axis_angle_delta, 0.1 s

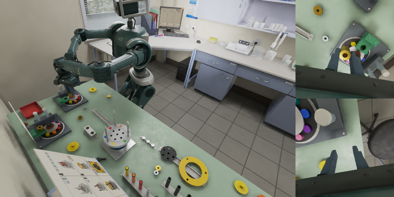R 454 -40 66, 0 0 -100, 40 -92 0, 39. L 494 163 124, 0 0 -100, 72 -70 0, 25. Base. Camera 387 1051 739, -36 -69 -63, -91 41 7

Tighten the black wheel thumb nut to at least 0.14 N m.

right position: 0.0 0.0 0.0; rotation: 0.86 0.47 -0.20 0.1
left position: 3.2 -3.1 -1.7; rotation: 0.14 -0.45 -0.88 1.1; gripper: 1.7
base: 0.0 0.0 0.0
